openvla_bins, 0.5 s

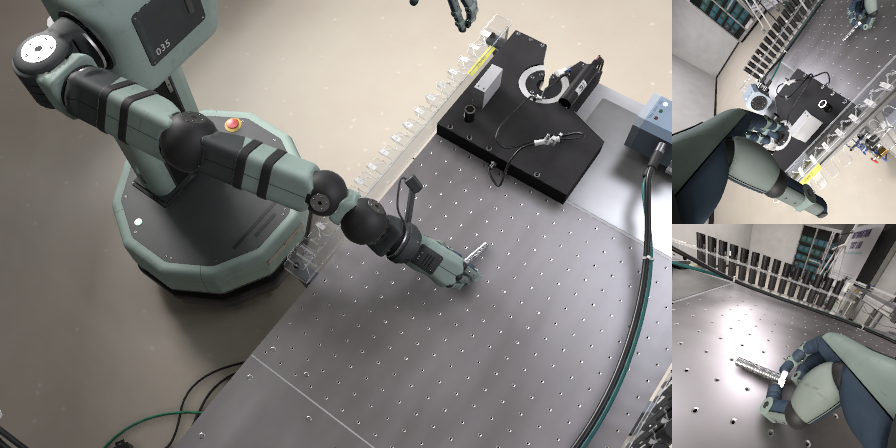R 210 66 1209, 58 14 80, 61 57 -55, 8, tips 15 23 91, 15 52 92, 5 37 63, -8 34 55. L 170 -350 1248, 8 47 88, -79 -51 35, 81, tips 13 10 103, 18 -89 104, 3 -89 105, -11 -90 102. Camera 1110, -8 -48 -88

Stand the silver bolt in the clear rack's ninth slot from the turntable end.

108 126 131 124 112 119 9 127 130 127 128 126 127 127 128 124 128 128 125 128 128 128 128 128 128 255 128 128 128 128 128 128 128 128 128 128 128 128
